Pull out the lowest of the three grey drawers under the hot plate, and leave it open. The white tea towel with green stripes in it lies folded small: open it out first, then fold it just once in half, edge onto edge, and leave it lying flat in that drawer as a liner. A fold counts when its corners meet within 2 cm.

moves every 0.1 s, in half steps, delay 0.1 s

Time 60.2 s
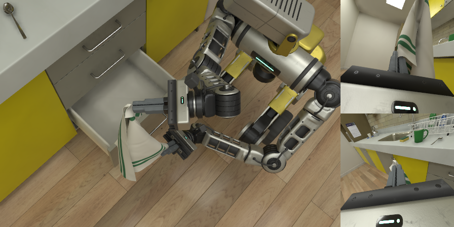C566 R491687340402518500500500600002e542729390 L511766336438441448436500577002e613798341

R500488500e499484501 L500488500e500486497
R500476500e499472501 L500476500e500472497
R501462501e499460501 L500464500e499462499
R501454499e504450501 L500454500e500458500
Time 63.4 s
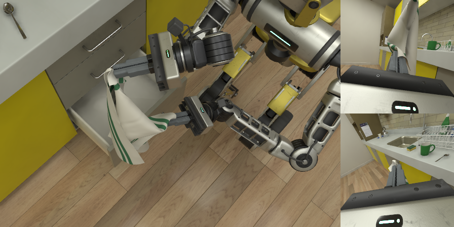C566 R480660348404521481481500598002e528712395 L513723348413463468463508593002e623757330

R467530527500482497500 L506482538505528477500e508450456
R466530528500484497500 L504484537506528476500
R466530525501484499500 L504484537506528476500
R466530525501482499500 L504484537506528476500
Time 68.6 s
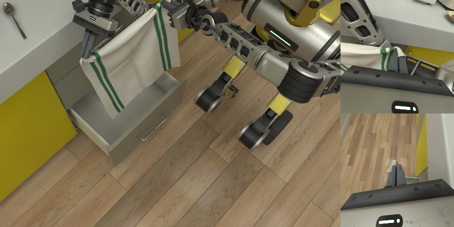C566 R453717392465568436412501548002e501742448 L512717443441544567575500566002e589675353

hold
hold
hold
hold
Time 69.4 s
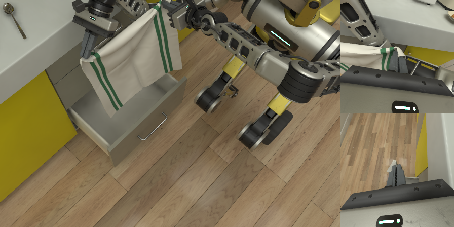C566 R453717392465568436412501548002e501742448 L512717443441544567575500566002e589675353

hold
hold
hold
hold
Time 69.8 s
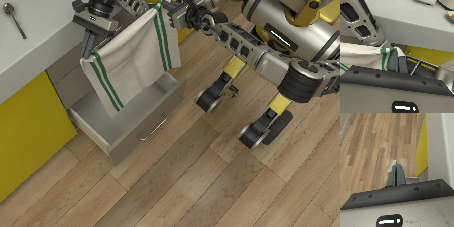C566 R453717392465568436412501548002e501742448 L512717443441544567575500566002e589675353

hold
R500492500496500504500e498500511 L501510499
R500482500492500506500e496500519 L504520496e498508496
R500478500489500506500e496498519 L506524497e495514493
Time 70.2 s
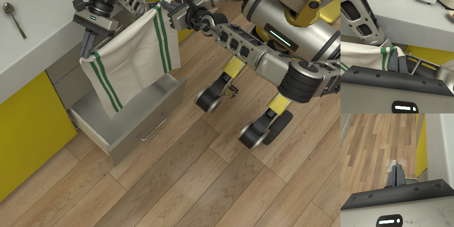C566 R453716392464566434412500548002e501742449 L512719443441544567575500566002e589675353

R500480500490500505500e499500516 L503520497e495516493
R500488500494500503500e499500510 L503514500
hold
R500498500499500501500
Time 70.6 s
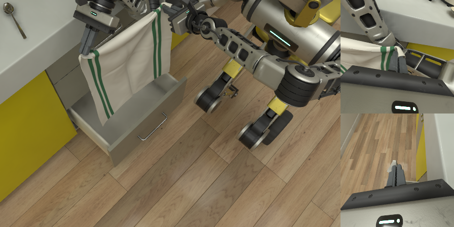C566 R453713392462562431412500548002e501742452 L513722443441544567575500566002e588678351

hold
hold
hold
R500506500 L500506500
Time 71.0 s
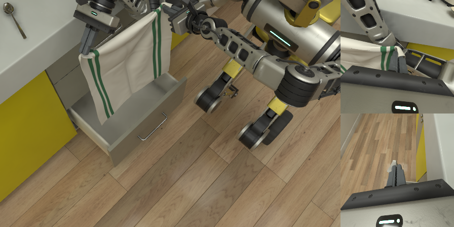C566 R453713392462561431412500548002e501742453 L513722443441544567575500566002e588678351

R500518500e500516500 L500518500e500516500
R500532500e499532499 L500532500e501530501
R499544499e499542499 L501542501e501542501
R500550500e501548501 L501550501e497552497
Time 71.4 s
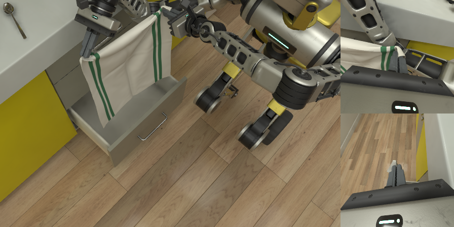C566 R453719392462561431412500548002e501749453 L512728443441544567575500566002e588684351

R500552500e503550503 L500554500e496554496
R500548500e501546501 L500548500e499548499
R500546500e500544500 L501546501e500544500
R500544500e500542500 L501544501e500542500
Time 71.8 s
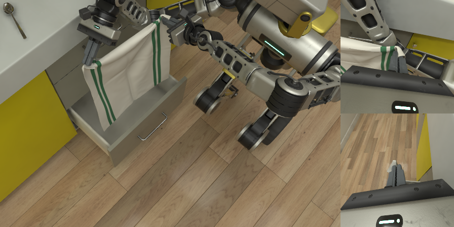C566 R453729392462561431412500548002e501757453 L512738443441544567575500566002e588692351

R500542500e500540500 L501544501e500542500
R500540500e499540499 L501540499e500540500
R500540500e499540499 L501540499e501538501
R500540500e499540499 L500540500e501540501
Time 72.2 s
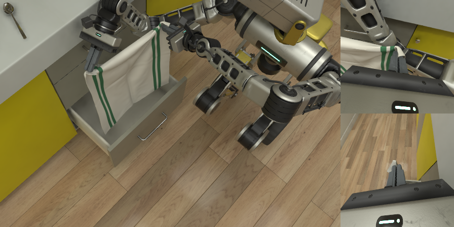C566 R453738392462561431412500548002e502766453 L513747443441544567575500566002e587702351

R500542500e499542499 L501544501e499542501
R500544500e500542500 L501544501e500542500
R500540500e499540499 L500540500e501540501
R500532500e496534496 L500532500e504530504
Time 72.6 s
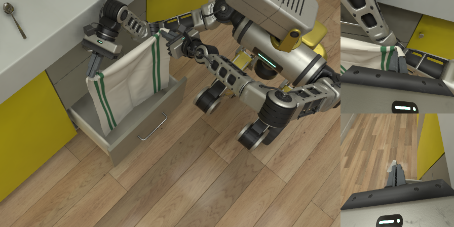C566 R453747392462561431412500548002e501775453 L513756443441544567575500566002e588711351

R500518500e496520496 L500518500e504518504
hold
hold
hold
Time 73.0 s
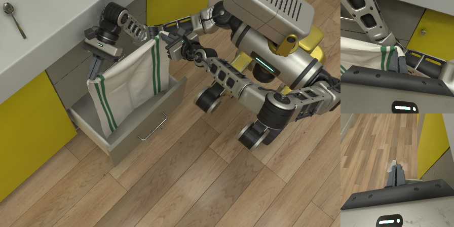C566 R453750392462561431412500548002e501780452 L512759443441544567575500566002e588715351

hold
L501502501
hold
hold
hold
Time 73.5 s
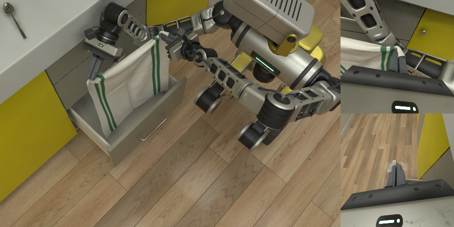C566 R453750392462561431412500548002e501780453 L512760443441544567575500566002e588715351

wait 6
Le497514492
Le491540481
Le488560475
Le486570476
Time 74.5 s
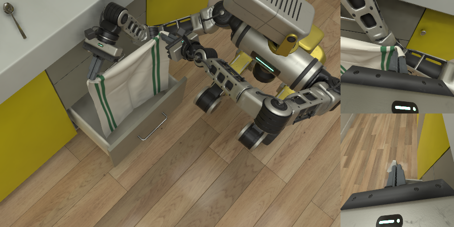C566 R453750392462561431412500548002e501780453 L513760443441544567575500566002e587722348

Le488572481
Le488572489
Le490574493
Le491578497
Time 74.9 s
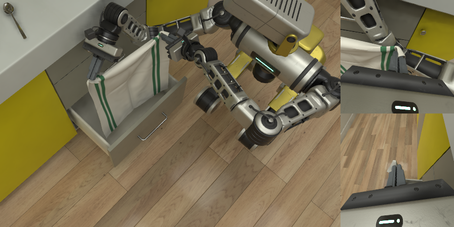C566 R453750392462561431412500548002e501780452 L513760443441544567575500566002e584738345

Le492574503
Le495556509
hold
hold
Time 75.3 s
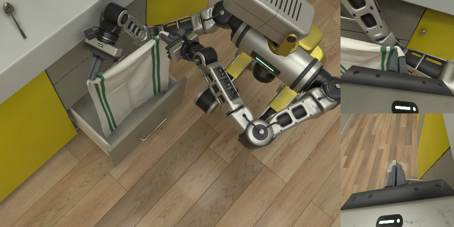C566 R453750392462561431412500548002e501779453 L513759443441544567575500566002e583749346

hold
hold
hold
R511528488504502498500e502512518 L508534494499504499500
R523556478506502497500e509526525 L515570490497506497500
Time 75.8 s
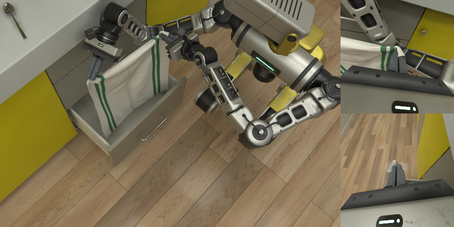C566 R453751392462561431412500548002e501780453 L513760443441544567575500566002e583749346

R527570474507502495500 L518586487496508496500
R527564474507502495500 L519584488496508496500
R530566471507502495500 L519586485496508496500
R531566469507504495500 L521584484496508496500
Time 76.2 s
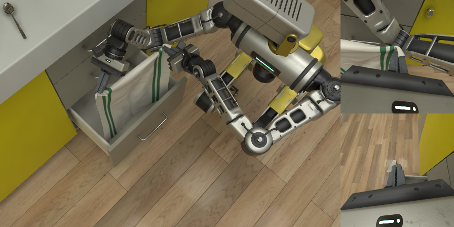C566 R459765386462566435413500550002e504786456 L516778440446548569579500562002e586757343

R538560462507504495500 L529574478496510496500
R546550456507504495500 L534562472496510496500e524514471
R555538450506504497500 L540546463496510496500e528502464
R557530447506506497500 L542530460496508496500
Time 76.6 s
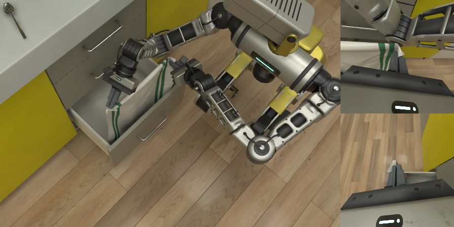C566 R469778376462571440415500553002e510793452 L524794433452552571583500556002e592764336

R560522444506506497500 L545520457496508496500
R559520443504506496500 L547518459494508497500
R559522443504506496500 L545520457494510497500
R559526445 L544522459496510496500
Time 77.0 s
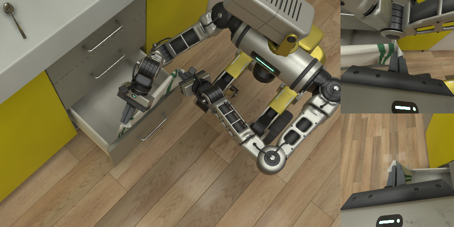C566 R481782366462574444418500557002e512795445 L533798425457555571586500552002e598763329

R557526444503504497500 L544522459497510497500
R557530444503506497500 L542522460497510497500
R556534446504506498500 L540524460494510497500
R553538448503504500500 L538524462494508497500e539502476
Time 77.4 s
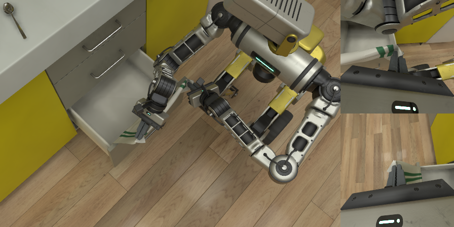C566 R494789353461576449420500560002e519797433 L543803415463558573589500545002e609765321

R549538453501502499500 L537526466497506497500e540506477
R541540459 L531530469499504499500e535508483
R535542465 L526532475
R531544469 L522532477
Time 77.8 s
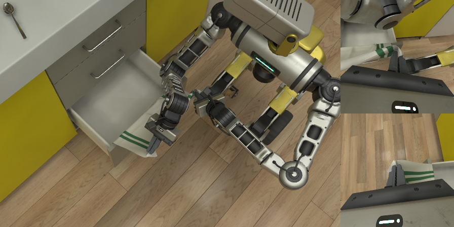C566 R504798343461577450421500561002e525800428 L549809409466560573591500542002e617766317

R531546469 L522534479
R524548474 L518534481
R498548496500502500500 L500530494499502499500
R470550521 L482526508
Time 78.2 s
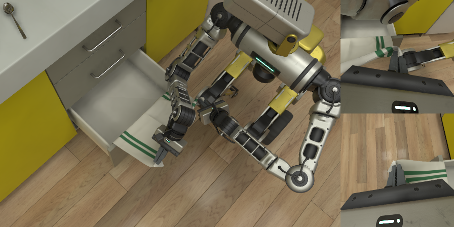C566 R508807339461577450421500561002e528802427 L553815405466560573591500542002e622769316

R453552533501500499500 L469522515499502499500
R450550536 L465522517499502499500
R452550537501500499500 L465520520496504499500
R450550539 L467520518
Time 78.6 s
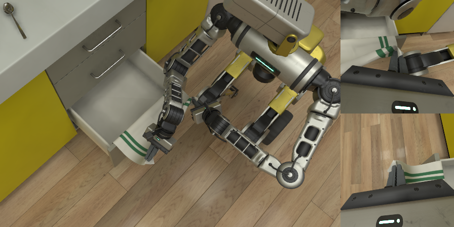C566 R498819346461578451421500562002e527806439 L545821409469562572592499540002e614773321

R450550536501500499500 L467520518497502500500
R450550536 L467520518497502500500
R452548537501500499500 L467520518
R455546534501500499515 L469518515499502499515e471504525
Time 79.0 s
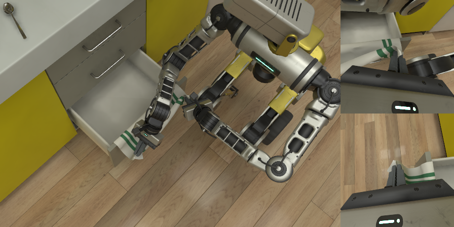C566 R488828353462579451421500562002e526807446 L539825412470563572592500539002e609776325

R472528521 L481512509e479500516
Le493498505
R500500500
R500500500500500500516 L500498500499500501516
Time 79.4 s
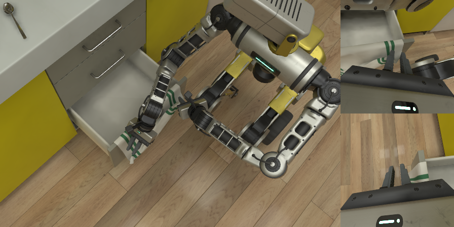C566 R483833357462579452421500562017e525807451 L536827414471563572592499538017e605776329

R500500500
R499498501501504499500 L500500503499498499500
R495492509504516496500 L495500509496496496500
R489484515507526493495 L486498515488494495495
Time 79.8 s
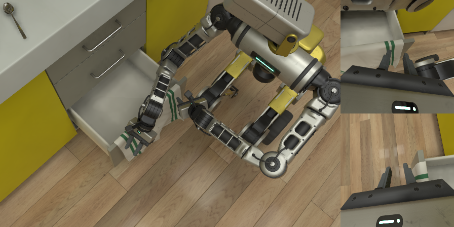C566 R483833358461580454424500565033e525807449 L535827415471565570592499539033e604775329

R488480519510532490500 L481496518486492495500
R487482520508534488492 L479496519484490494494
R487482520508536488500 L482498519486490492500
R487482520510536490500 L482498519486492492497
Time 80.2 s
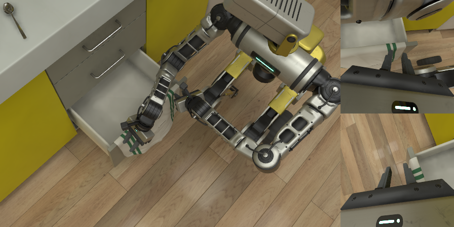C566 R481829361459585467440502580033e525806445 L532826418470572562590500545025e597769333

R487484520510534490500 L484500518486492492500
R489490520508534488500 L485500516487492493500
R491494519507534487500 L488502513491494497500
R491500516504534484500 L490502510496498499500
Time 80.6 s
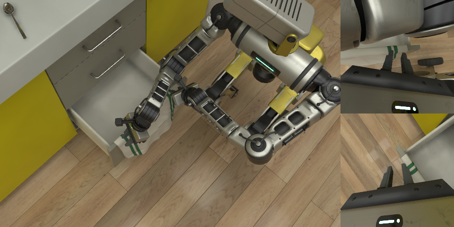C566 R478826366460590483463500593025e524804438 L528826422470580553587499550022e590764339

R491504516502532483500e488484483 L493504510
R494506516502532483497e480482492 L493506510
R491510519502534483500e486484492 L493508510
R492512517501534482500e488486492 L493510510
